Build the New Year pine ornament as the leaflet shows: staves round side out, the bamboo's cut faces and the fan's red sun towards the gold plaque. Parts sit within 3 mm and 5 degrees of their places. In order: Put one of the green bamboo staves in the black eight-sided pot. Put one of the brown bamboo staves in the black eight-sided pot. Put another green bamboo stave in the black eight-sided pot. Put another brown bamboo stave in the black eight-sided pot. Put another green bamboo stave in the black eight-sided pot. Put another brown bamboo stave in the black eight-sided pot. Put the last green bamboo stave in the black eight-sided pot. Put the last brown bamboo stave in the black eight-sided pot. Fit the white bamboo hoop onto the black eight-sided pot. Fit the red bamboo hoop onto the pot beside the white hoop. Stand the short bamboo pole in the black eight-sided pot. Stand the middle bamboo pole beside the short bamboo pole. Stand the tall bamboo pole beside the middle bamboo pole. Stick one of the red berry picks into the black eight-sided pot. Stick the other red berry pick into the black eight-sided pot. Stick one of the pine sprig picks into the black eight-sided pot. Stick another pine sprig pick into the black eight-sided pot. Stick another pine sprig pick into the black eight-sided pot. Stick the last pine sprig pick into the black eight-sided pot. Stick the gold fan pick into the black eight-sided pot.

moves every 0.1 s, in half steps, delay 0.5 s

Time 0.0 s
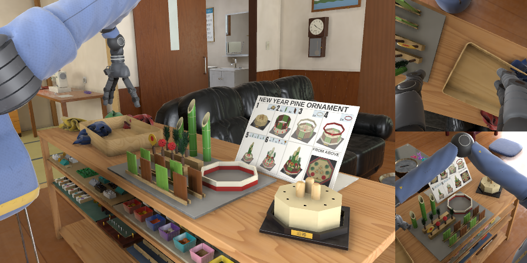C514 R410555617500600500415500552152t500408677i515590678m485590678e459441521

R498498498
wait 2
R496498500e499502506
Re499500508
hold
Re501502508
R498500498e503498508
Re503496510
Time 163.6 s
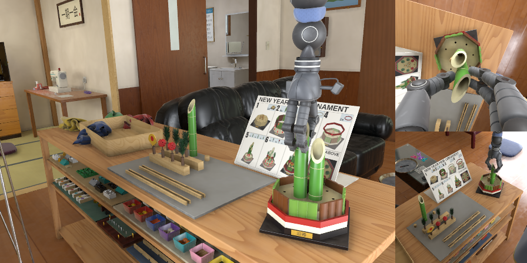C514 R564559452498600500437499422026t500476677i515525678m485525678e527420365

hold
Ri500499500
hold
hold
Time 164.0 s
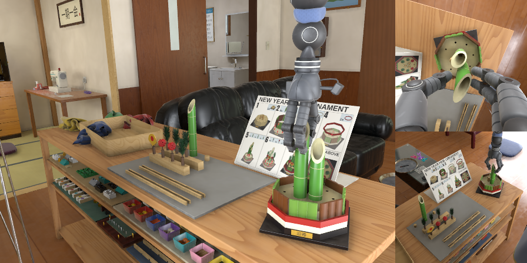C514 R564559452498600500437499422042t500468677i515532678m485531678e527420365

R496474500
R496448500
R496418500500502500500
R493402509498506500500t500498500i500502500m500502500
R476414542498522500500e501468512
R455442580498540502500e510478545
R443470607498552502500e516494571
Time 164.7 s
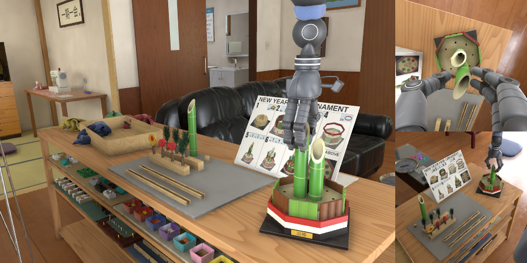C514 R564556451498600500437499422042t500467677i515532678m485532678e526419364

R438488616498556500500e519506581
R436498618500558500500e516510589
R434498616500560500500
R434498614500560500500
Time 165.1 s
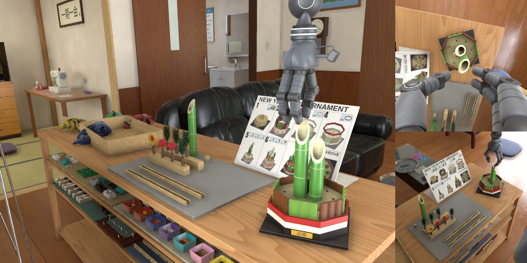C514 R561539457499600501429500430045t500465677i515533678m485533678e525413362

R434492616502560500500
R434498616502560500500e502518596
R436500616500560500500e499510602
R438498616500560500500e493488607
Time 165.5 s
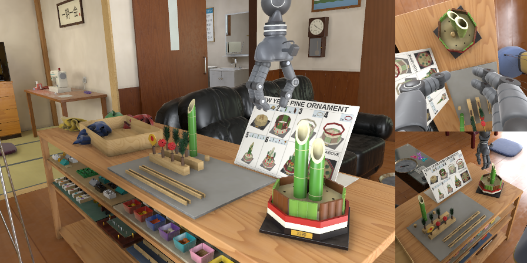C514 R547538484499600500405499470046t500465677i515534678m485534678e529413385

R436498616500560500500e489494605
R434496616500558498500e485506604
R434496614500558500500e478498610
R436498614500560500500e473496609
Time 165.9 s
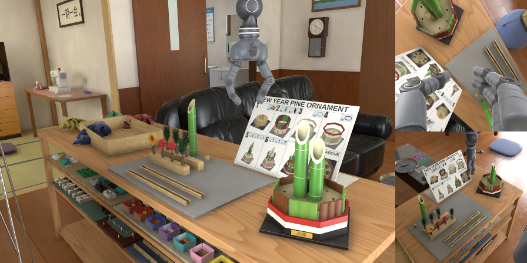C514 R535537505499600501400499508046t500465677i515534678m485534678e530415400

R436496616502560498500e469506605
R434500614502560498500e463504606
R436498616502560500500e457500606
R438496616500560500500e453508604
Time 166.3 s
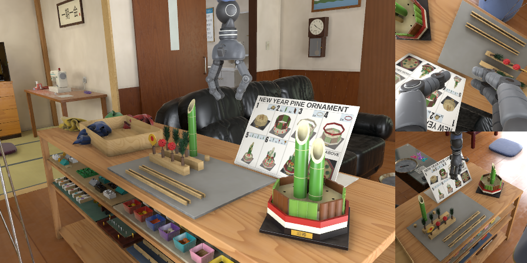C514 R520537532499600500416499554046t500465677i515534678m485534678e526414432

R436500614500558500500e443504609
R436498614500558500500e437504608
R437496612502558498500e440516596
R444510595502550498500e443526581
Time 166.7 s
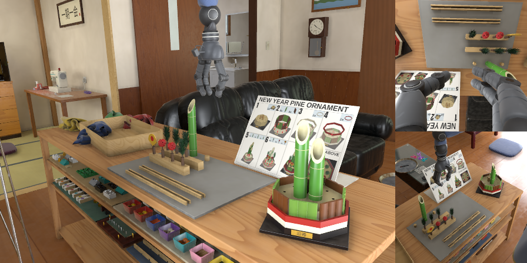C514 R507537557500600500447500585046t500465677i515534678m485534678e517413456

R458518574502538498500e451512564
R476528542502522500500e467516539
R490524519502510500500e489512515
R496520502e502518500
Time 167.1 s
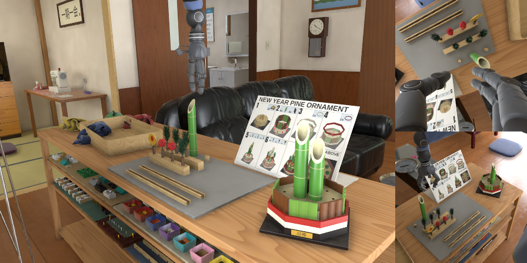C514 R494537581499600499488501599046t500465677i515534678m485534678e503416480

Re506506495
hold
R496498500
hold
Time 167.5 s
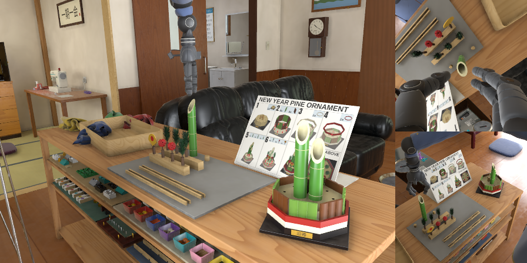C514 R488543591499600499507501600046t500465677i515534678m485534678e495418491

hold
hold
hold
R500518496
